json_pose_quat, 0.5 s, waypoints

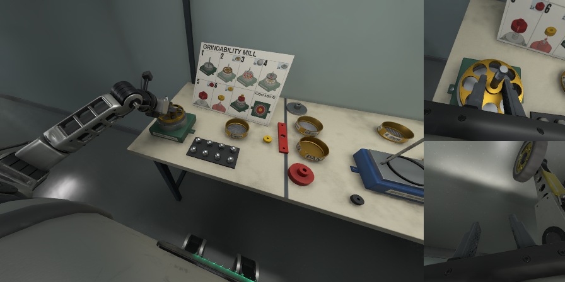R 94 -328 488, 18 10 -98, -50 87 0, 50. L 514 352 911, 72 -3 -70, -4 -100 0, 27. Base. Camera 114 26 1272, 61 21 -76, 33 -94 0
{"right": {"position": [0.094, -0.328, 0.488], "rotation": [0.101, -0.258, 0.961, 0.028], "gripper": 0.050}, "left": {"position": [0.514, 0.352, 0.911], "rotation": [0.008, 0.921, -0.018, 0.389], "gripper": 0.027}, "base": [0.000, 0.000, 0.000]}

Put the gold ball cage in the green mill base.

{"left": {"position": [0.513, 0.352, 0.880], "rotation": [0.010, 0.921, -0.018, 0.388], "gripper": 0.000}}
